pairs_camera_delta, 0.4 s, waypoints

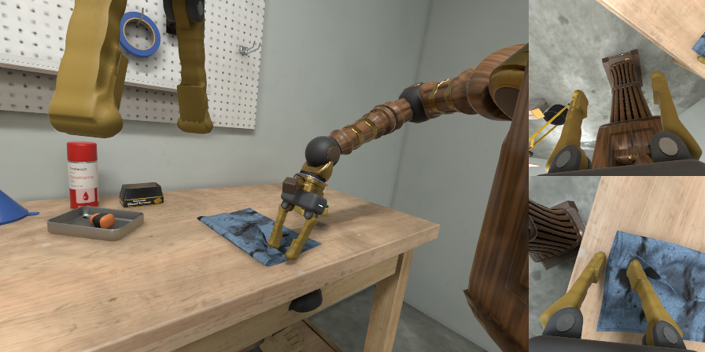R 39 144 525, -39 92 -8, -65 -21 73, 36. L -71 -40 173, -9 98 19, 17 -18 97, 100. Camera 265, 9 -98 -20

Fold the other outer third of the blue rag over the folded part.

R: position x=+36 y=-32 z=-10 rotation rx=-0.4 ry=+0.0 rz=+0.8 grip=-6 | L: position x=+0 y=+0 z=+0 rotation rx=+0.1 ry=+0.0 rz=+0.1
